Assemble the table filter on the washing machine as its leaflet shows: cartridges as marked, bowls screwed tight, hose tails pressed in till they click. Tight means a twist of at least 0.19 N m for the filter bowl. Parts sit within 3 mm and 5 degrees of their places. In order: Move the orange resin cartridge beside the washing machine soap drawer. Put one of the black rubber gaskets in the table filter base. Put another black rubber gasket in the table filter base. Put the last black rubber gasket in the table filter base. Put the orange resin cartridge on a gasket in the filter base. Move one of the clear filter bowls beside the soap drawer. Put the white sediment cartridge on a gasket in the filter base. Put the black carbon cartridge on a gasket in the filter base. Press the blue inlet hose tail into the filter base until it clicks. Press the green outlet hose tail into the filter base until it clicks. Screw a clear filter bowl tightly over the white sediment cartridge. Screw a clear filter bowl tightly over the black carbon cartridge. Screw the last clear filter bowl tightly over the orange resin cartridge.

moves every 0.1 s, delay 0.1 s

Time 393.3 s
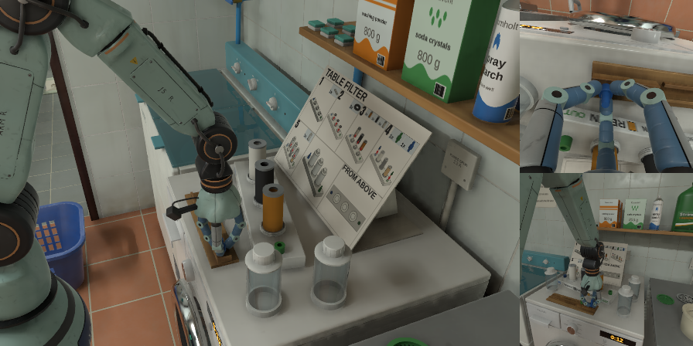C533 R478656423500600500503500600012t500485646i511506646m487507646e423529406

Rm523487484
hold
Ri477487484
hold
R500497500
R500485503
R501473509500501500500
R504469522500503500500
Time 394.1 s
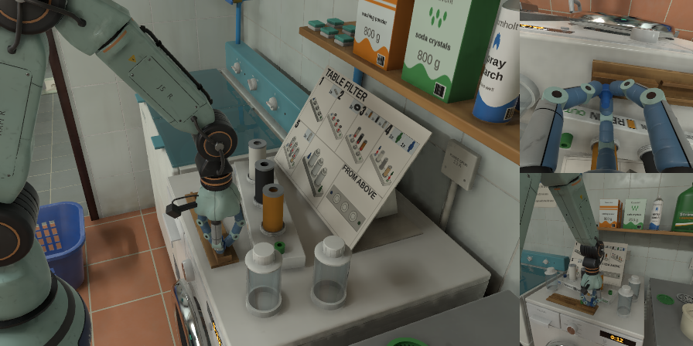C533 R479651424500600500504500600012t500486646i511506646m488507646e419527405

R507471535500505500500
R509473543500506501500
R508474544500506501500
R508475544500505500500
R508476543501505500500
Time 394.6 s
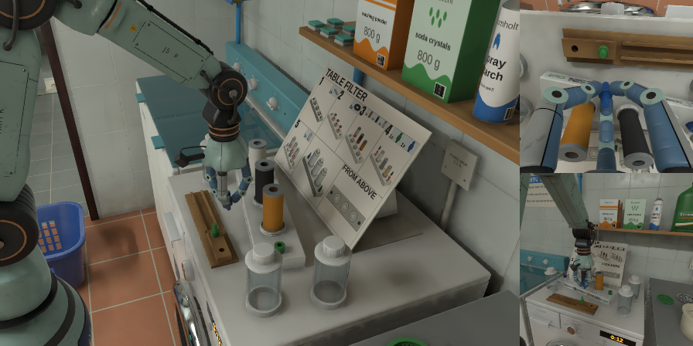C533 R482637442500600499513501599012t500486646i511506646m488507646e418527407

R508476543501506500500
R508477544501506500500
R509478546501506500500
R509479545501506500500i477488484m522485484
R509482547500506500500
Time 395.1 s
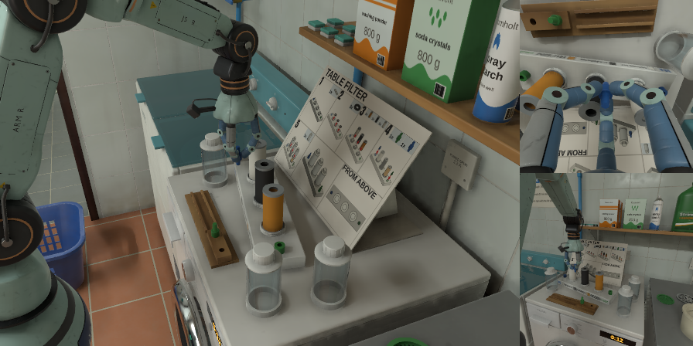C533 R487624466500600500523500597012t500486646i511506646m488507646e424531415

R509487547500507500500
R509495546501508500500
R509503545501509500500
R507512537501508500500
R505519528501507500500
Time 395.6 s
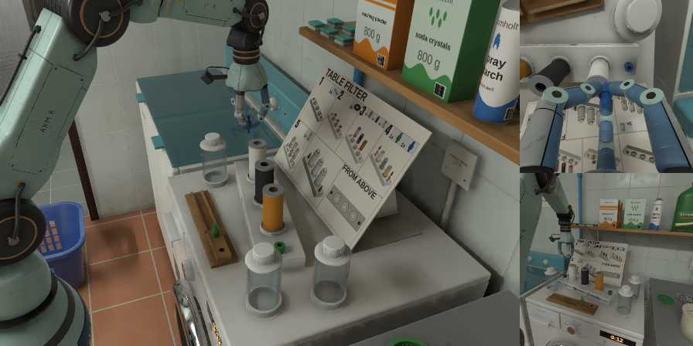C533 R492618492500600499537501593012t500486646i511506646m487507646e433541430

R504525521501507500500
R503529516501506500500
R502531510501505499500
R502532506500505499500
R501531503500504500500
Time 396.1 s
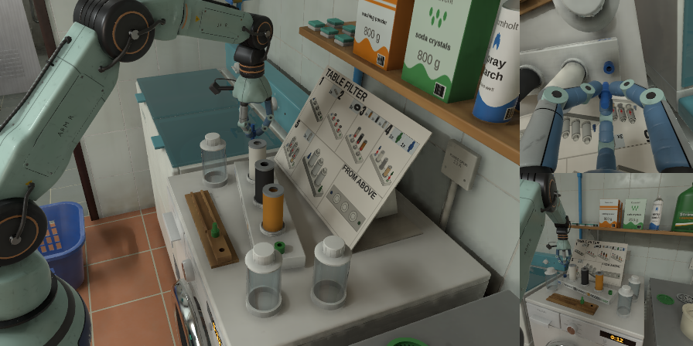C533 R494632503500600500548500588012t500486646i511506646m487507646e439549439

R501527502501503500500
R500516500501502500500
hold
Ri477489485
hold
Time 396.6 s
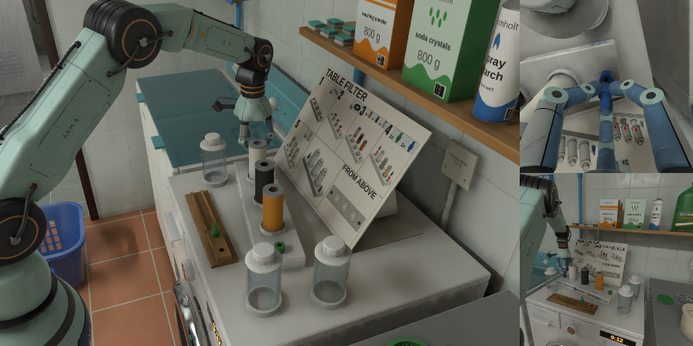C533 R494644504500600500553500585012t500486646i511506646m487507646e441553442

R500500500
R500503501
R500506501
R500507501
R500507500
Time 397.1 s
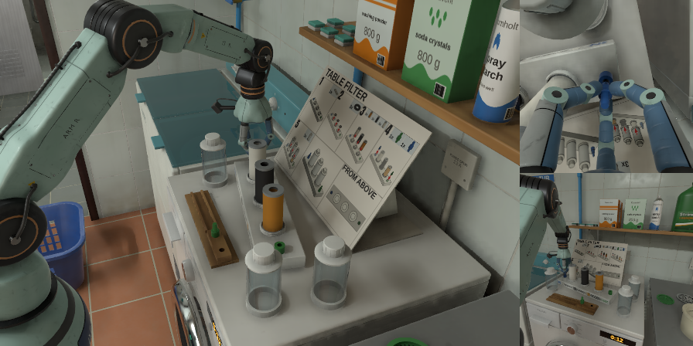C533 R494645504500600500553500585012t500486646i511506646m487507646e441553442

hold
hold
hold
R500504500
R500507500
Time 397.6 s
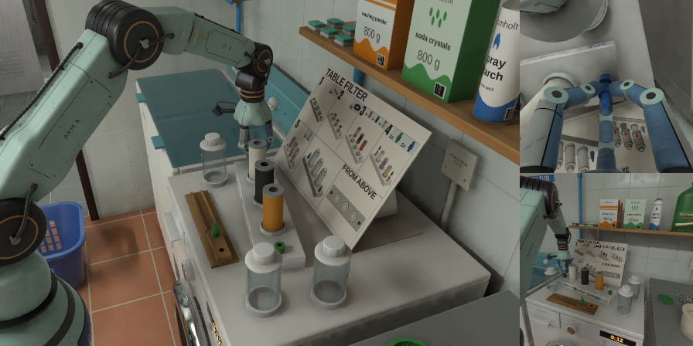C533 R494647504500600500553500585012t500486646i511506646m487507646e441554442

R501508500
R501507500
R500505500
R501506500
hold
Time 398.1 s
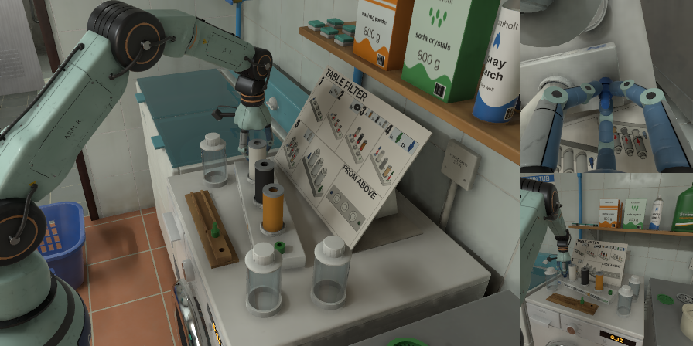C533 R494649504500600500553500585011t500486646i511506646m487507646e442554443

hold
R501503500
R501501499
R501500499
R501499499
hold
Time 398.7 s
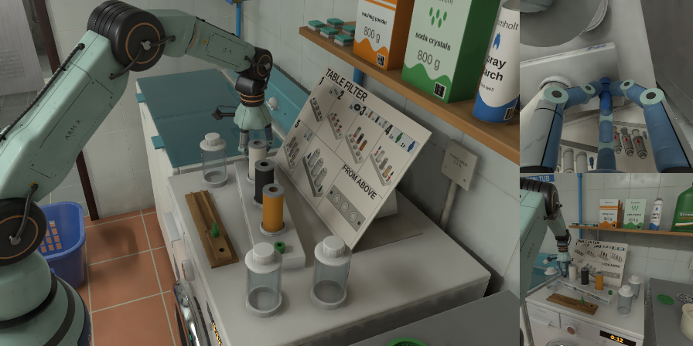C533 R494649504500600500553500585012t500485646i511506646m487507646e442554443

hold
Rt500509495i488494493m511492493
Rt500499500i499500500m501500500
Rt500498500i502501500m498501500
R501499500t500496500i503502500m497502500
Rt500493500i507504500m494503500
Rt500493500i508505499m494503500
Rt500497501i505503500m496502500
hold
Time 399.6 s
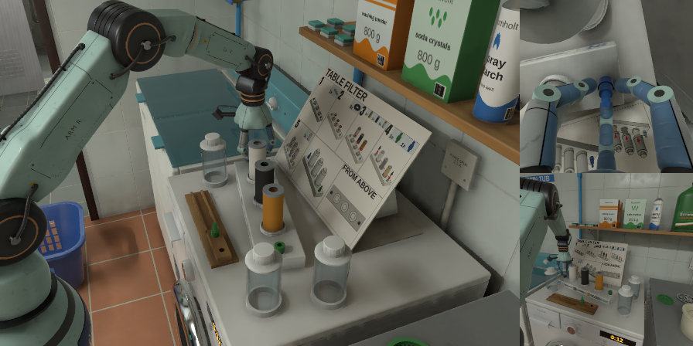C533 R494649504500600500553500585029t500477646i519511646m481511646e442554443

R500490500
R500474500
R499460497500498500500
R498453492499497500500
R495457483499496500500
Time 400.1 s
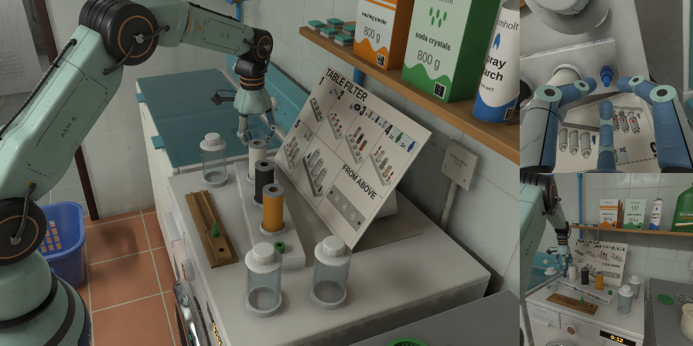C533 R494636503500600501551499586030t500478647i520512647m480511646e440551440

R491464470500494500500t500499500
R488478459500493500500
R486493453500492500500
R486505451499492501500
R486512452499493501500
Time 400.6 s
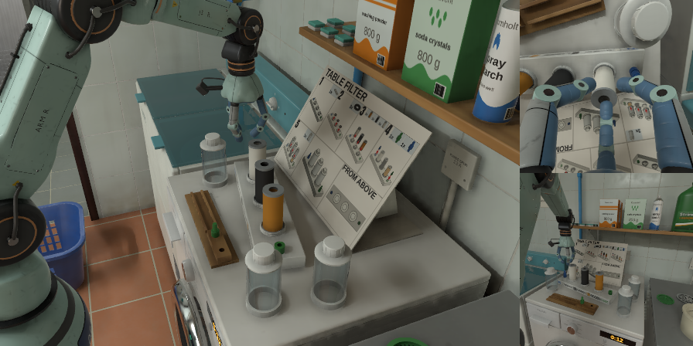C533 R487624481500600501539499592030t500477647i520512647m480511646e428535422

R487516453499493500500
R487519454499493500500
R487521455499494501500
R488523454499494501500
R489523456500494500500
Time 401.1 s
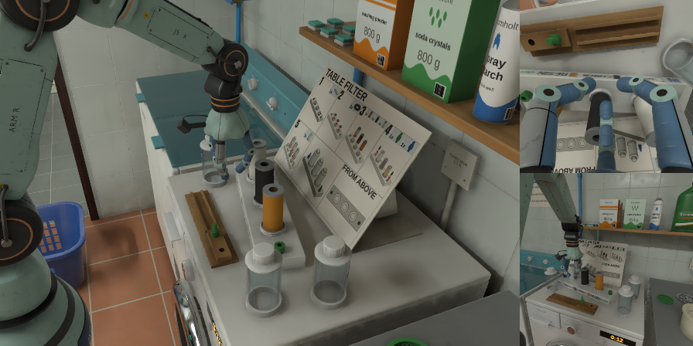C533 R481634458500600500528500596030t500477647i520512647m480511646e421529412

R488522456500494500500
R488521458499494500500
R490518464499495500500
R493512476499496500500
R497505489
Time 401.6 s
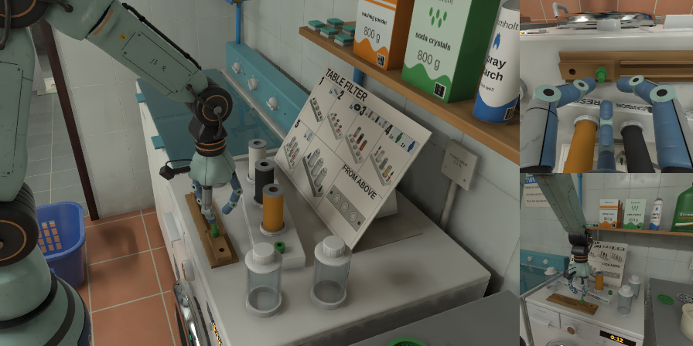C533 R474646435500600501517499599030t500477647i520512647m480511646e416526405

hold
hold
hold
R500511501
R500521501
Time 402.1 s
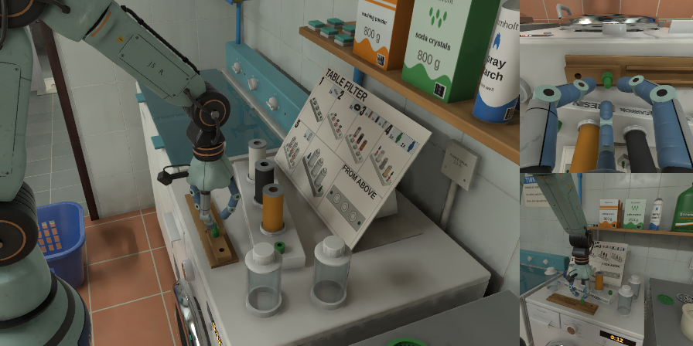C533 R474646435500600500516500599030t500477647i520512647m480511646e416526405

R501523502
R501520501
R501512501
R500503500
hold
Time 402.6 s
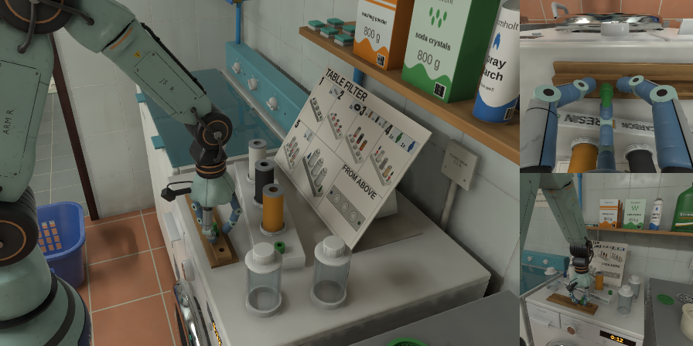C533 R475656435500600500516500599030t500477647i520512647m480511646e423529408

Rt500506500i496498500m504498500
hold
Rt500506500i496498500m504498500
Rt500506500i496497500m504498500
Rt500506500i496497500m504498500
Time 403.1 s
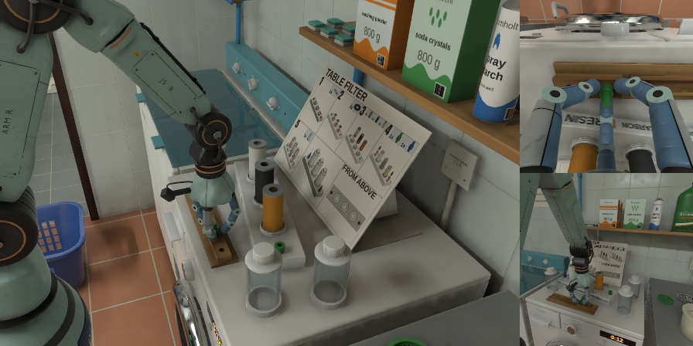C533 R474656435500600500516500599019t500484647i516509647m485509646e422529408

Rt500506500i496497500m504498500
Rt500500499i495498500m500499500
Rt500505497i494497497m505496497
Rt500513493i486492491m515491491
Rt500516492i483490489m518490489
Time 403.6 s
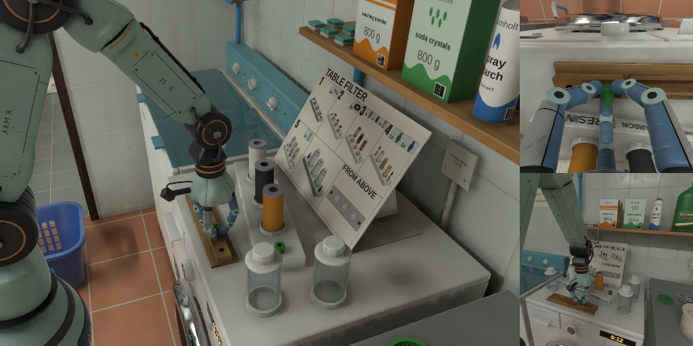C533 R474656435500600500516500599014t500486647i513507647m486508647e422529408

Ri484491490
R500498500t500514493
R500486499
R501474495
R503474480
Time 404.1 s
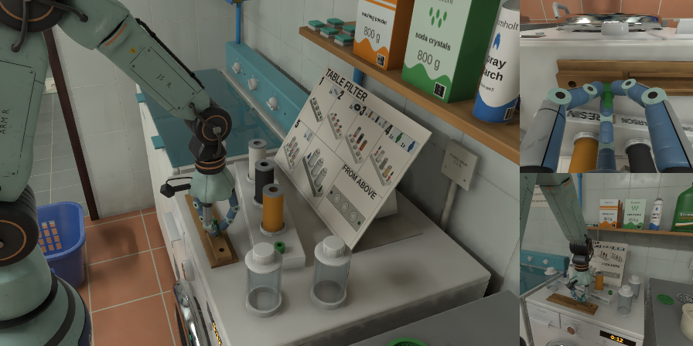C533 R474652435500600500516500599012t500488646i512507646m487508646e421528407

R508480467i483490489m518489489
R522486468t500516491i481488487m520488487
R536490477t500518490i479487485m523487485
R545493486t500519489i478487484m523487484
R547495493
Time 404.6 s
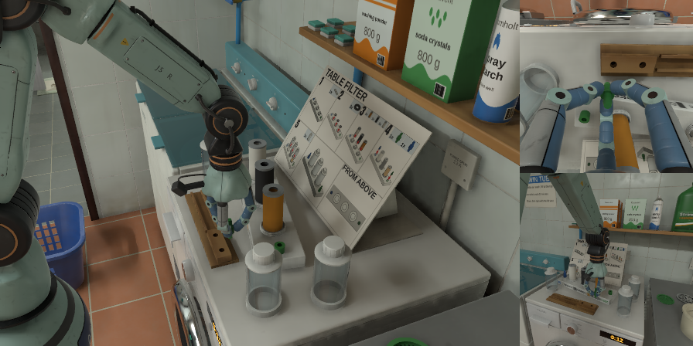C533 R486642421500600501516499599012t500488646i512507646m487508646e418527403

R544497497
R541499498
R532504499
R521508499
R511506500
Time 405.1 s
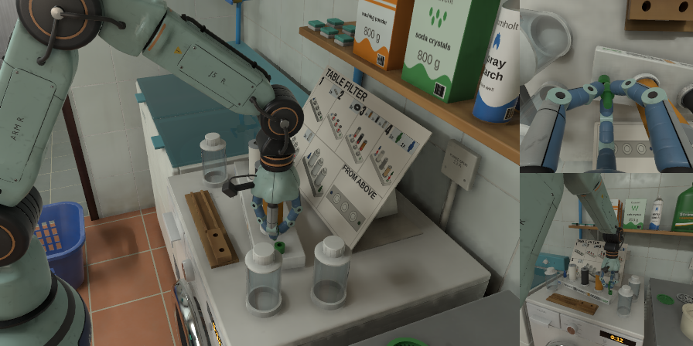C533 R507643419499600500516500599011t500488646i512507646m487508646e434534406

hold
hold
hold
R499503500
R499506499
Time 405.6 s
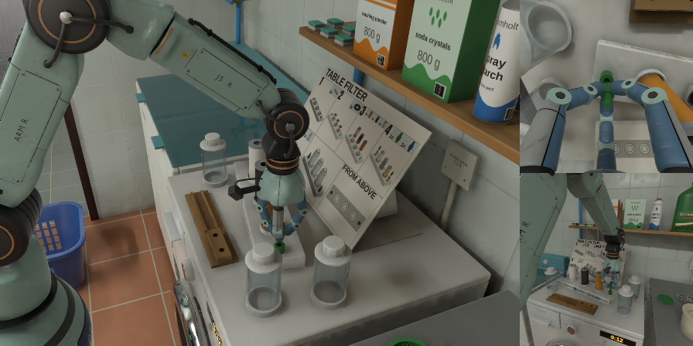C533 R509644419500600500516500599011t500488646i512507646m487508646e436535406

R499506499
R500506500
hold
hold
R499500500
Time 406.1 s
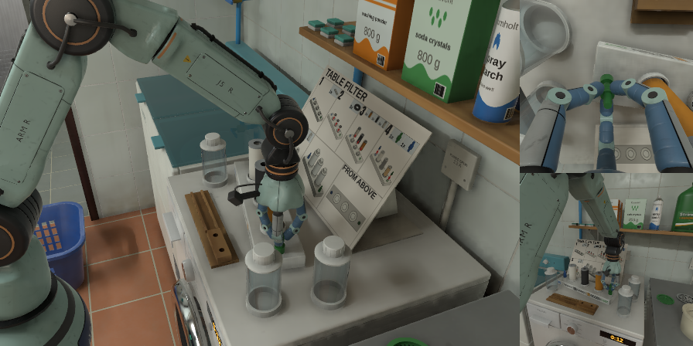C533 R508646419500600500516500599011t500488646i512507646m487508646e437536406

hold
hold
hold
R500504500
R500507500
R500507500
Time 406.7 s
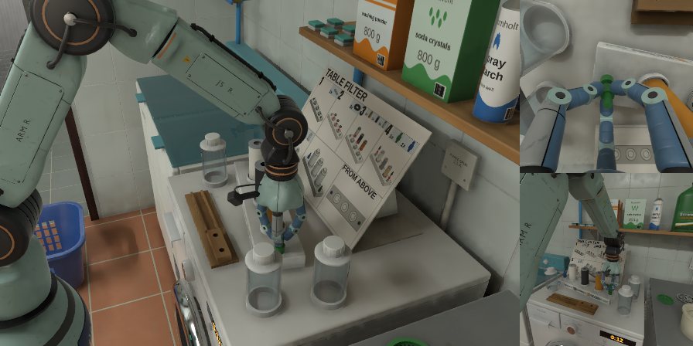C533 R508647419500600500516500599011t500488646i512507646m487508646e438536406

R500506500
R500505500
R500505500
R500505500
Rt500518490i477488485m522487485
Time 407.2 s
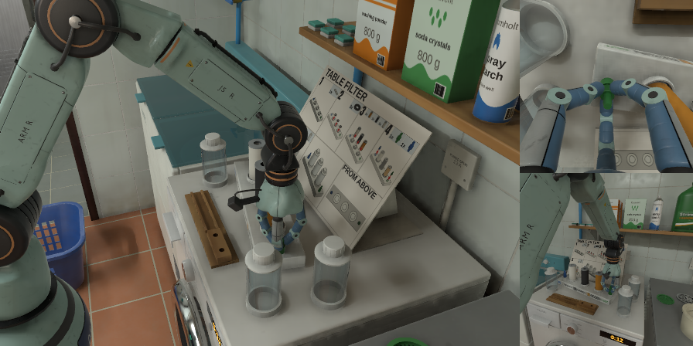C533 R508649419500600500516500599011t500488646i512507646m487508645e439536406

R500502500
R500500500
R500499500
R500498500
hold
R500498500
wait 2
Rt500509495i487494493m512493493
Rt500501500i499500500m501500500
Rt500498500i502501500m498501500
Rt500496500i503502500m497502500
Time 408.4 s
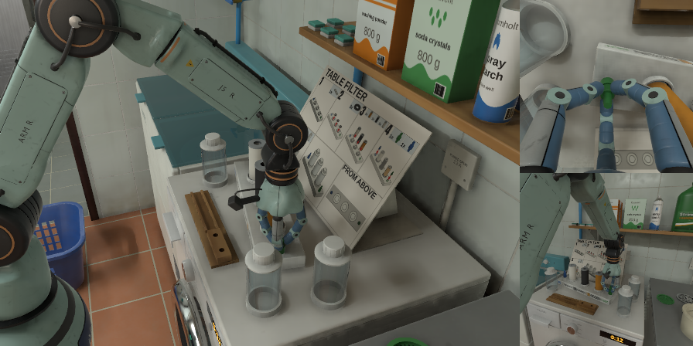C533 R508649419500600500516500599014t500487647i514508647m486509646e438536406

Rt500491499i506504499m494503499
Rt500491500i506504500m493504500
Rt500494500i504502500m497502500
Rm499500501
R500491500500498500500
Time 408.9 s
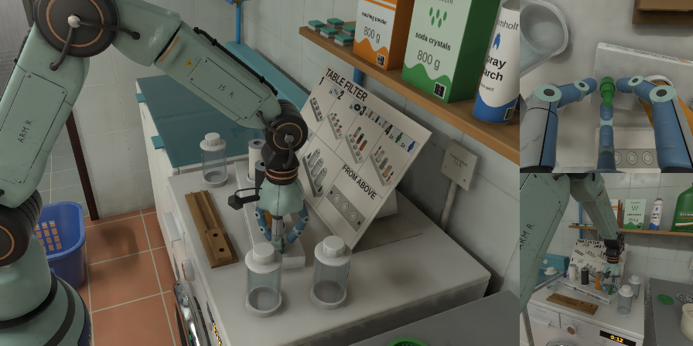C533 R508649419500600500516500599030t500477646i520511646m479512646e438536406

R499475500500494500500
R497464494500484500500
R495462483500471500500
R493467475500462500500t500495500i504503500m496503500
R491476471500459500500
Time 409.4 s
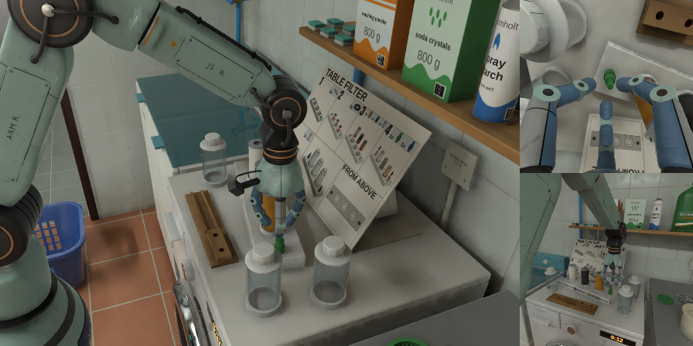C533 R507635415500600500491500600030t500477646i520511646m480511647e431532404

R490482469499457501500t500491500i508505500m492505500
R490486468499457501500m494503500
R491489469500459500500t500493500i507504500m493504500
R492492471500462500500
R493495478499472500500
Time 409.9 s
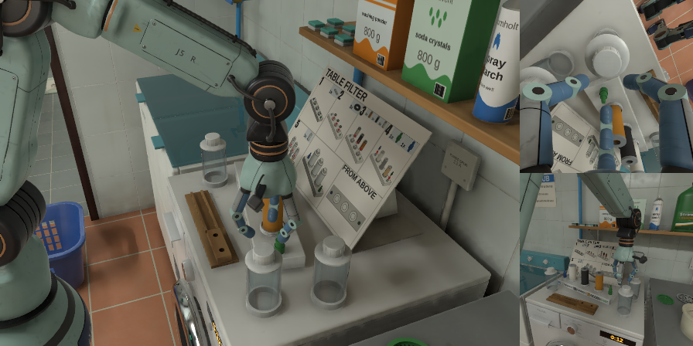C533 R502625399500600501422500563050t500467646i528517646m472516647e422528400

R497498490499488500500
hold
hold
R501510500
R501519500
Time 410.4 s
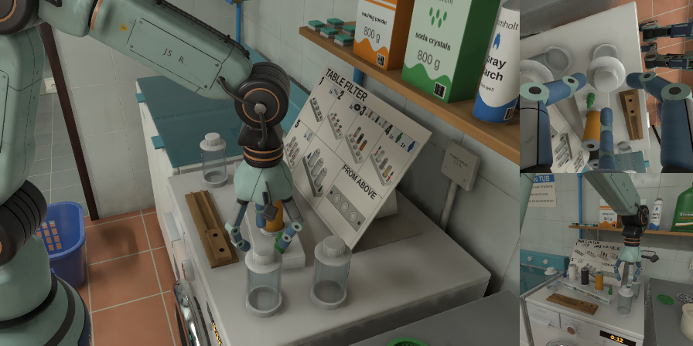C533 R500623393500600500409500542056t500464646i531518646m469518647e420527399

R501521500
R501518500
R500511500
hold
hold
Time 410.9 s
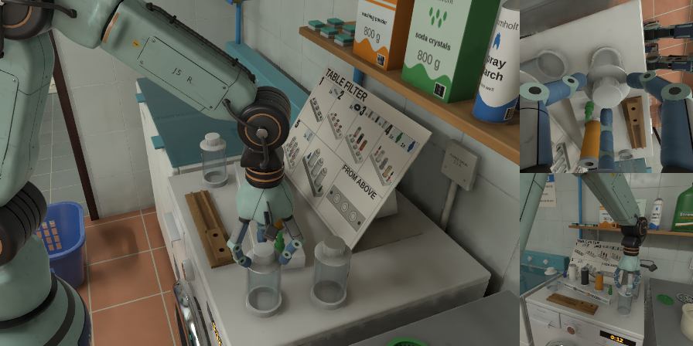C533 R501632393500600500409500542056t500464646i531518646m469518647e424529399

Rt500505500i496498500m505497500
hold
Ri496498500
Rt500504500i496498500m505497500
Rt500504500i496498500m505497500
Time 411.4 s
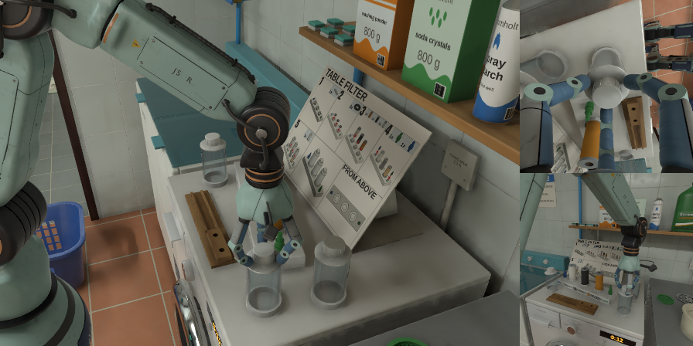C533 R501632393500600500409500542046t500469646i527516646m473516647e424529399

Rt500504500i497498500m505497500
Rt500504500i497498500m505497500
Rt500504500i497498500m505497499
Rt500504500i497498500m500500499
Rt500502499i497498499m504497498
Rt500507497i490494496m512493495
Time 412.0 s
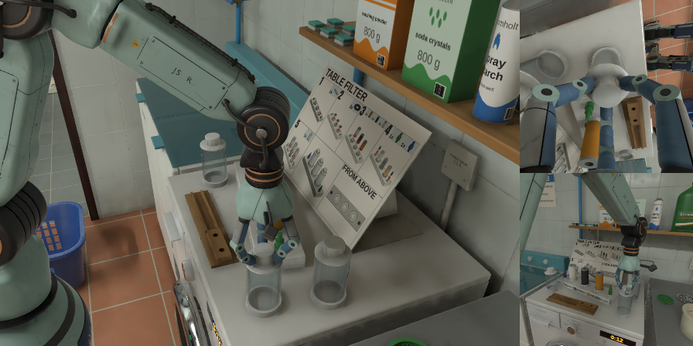C533 R501632393500600500409500542035t500475647i523514647m478513647e424529399

Rt500510496i487492494m516491493
Rm514492494
hold
hold
R500483500500499500500
R500465502
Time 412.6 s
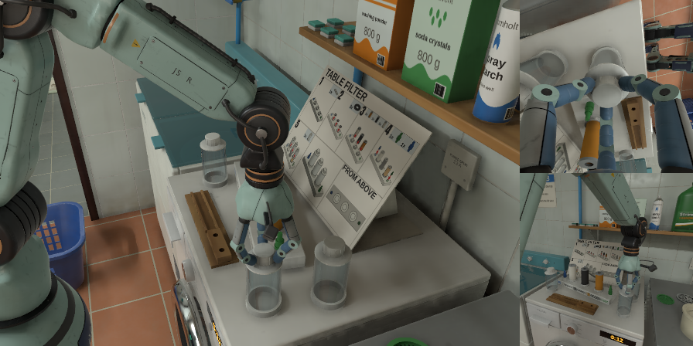C533 R501633393500600500409500542033t500476646i522512646m480511646e424529399

R500455507500498500500
R500452512500497500500t500511495i485493493m515491493
R500453519500495500500t500513494i483492492m517490492
R499457526500492501500t500514494i481491491m518489491
R498464534500490501500m519489490
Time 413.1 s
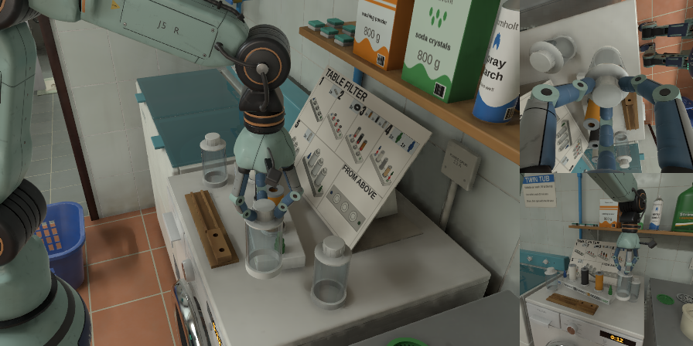C533 R501609398501600500407501537032t500476646i522513646m480511646e416526400

R499470540500489500500
R498477545501488500500
R498484547501487501500
R498489550501486501500
R498494551501485500500
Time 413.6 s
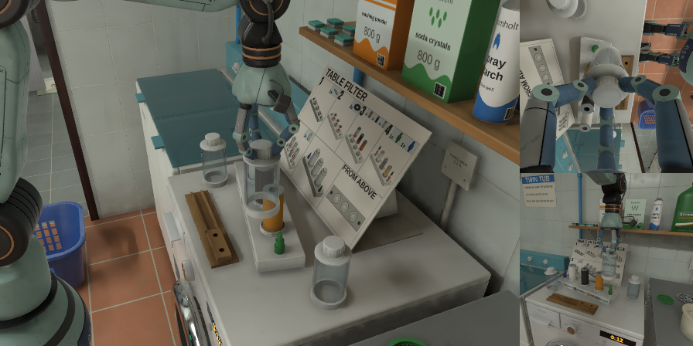C533 R500593423500600499401500513032t500477646i522513646m480511646e416526403

R498498551501485500500
R498500550501486500500
R498502550501486500500
R498502551501486500500
R498503550501486500500
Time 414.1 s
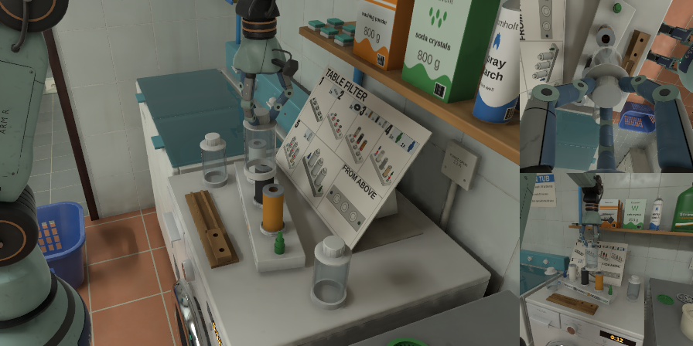C533 R499592448500600499401500488032t500477646i522513646m480511646e422529408

R498504550501485500500
R498503551500485500500
R498502549500486500500
R498503543501488501500
R499503536501490500500
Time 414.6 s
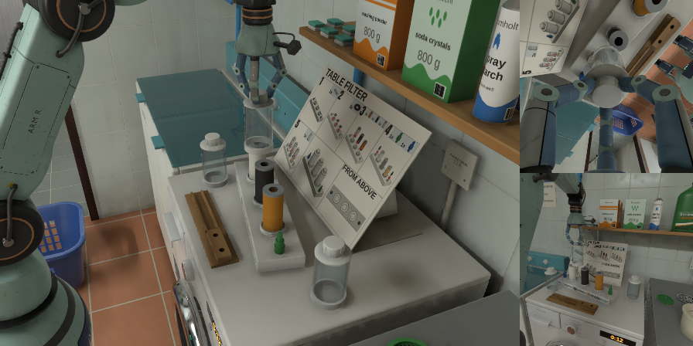C533 R498594476500600499408500461032t500477646i522513646m480511646e431536422

R499501521501494500500
Ri482490491m519490490
hold
R500500499
R500502500
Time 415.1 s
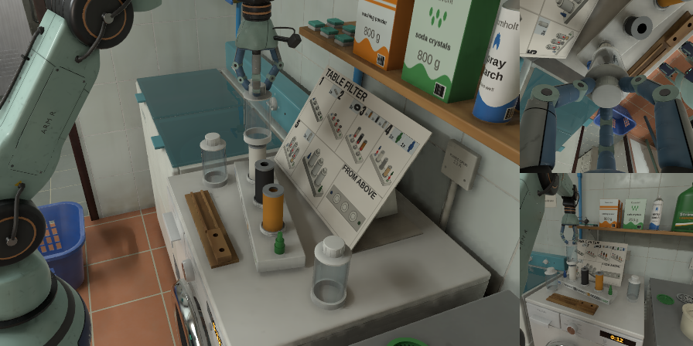C533 R497594486500600500412500452032t500477646i522513646m480511646e434540428

R500508501
R500516501
R500525501
R500532500
R500534500
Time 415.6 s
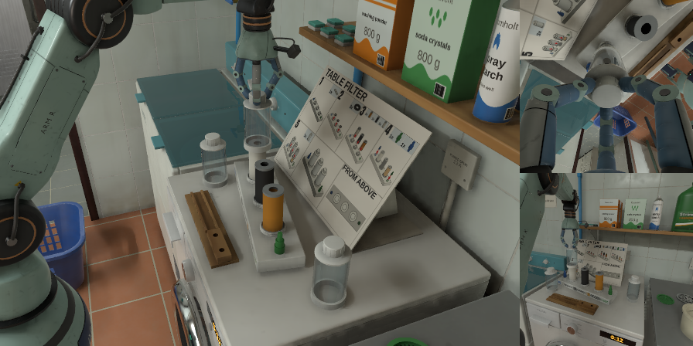C533 R497602487500600500412500452032t500477646i522513646m480511646e434540428

R500534500
R500529500
R500524500
R499516500
R499511500
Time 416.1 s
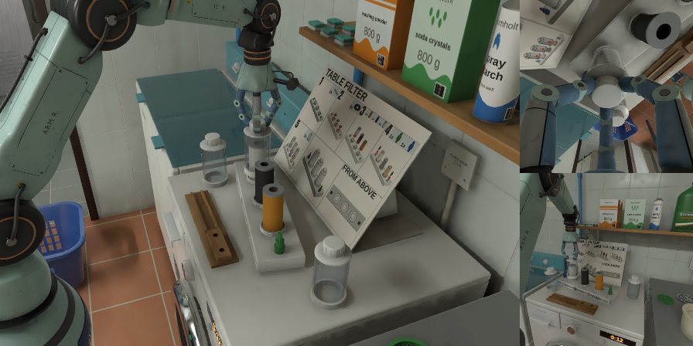C533 R497619487500600500412500452032t500477646i522513646m480512646e435541428

R500506500
hold
hold
R500501500500524500500
R500501500500548500500
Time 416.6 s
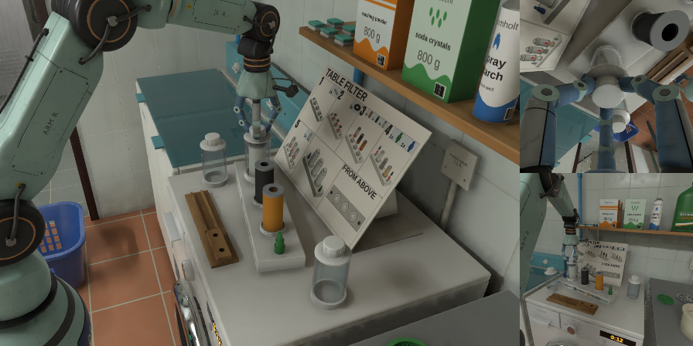C533 R497621487500600500410500457032t500477646i522513646m480512646e435541428

R500501500500556500500
R500501500500556500500
R500501500500557500500
R499501500500557501500
R499501501500558501500
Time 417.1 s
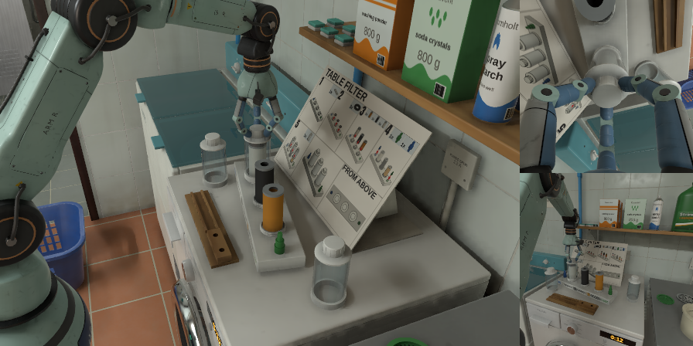C533 R497622487500600500417500556032t500476646i522512646m480512646e435541428

R499501501500558500500
R499501501500556500500
R499501501500556500500i481492491m518491491
R499501501500556500500
R499501501501557500500
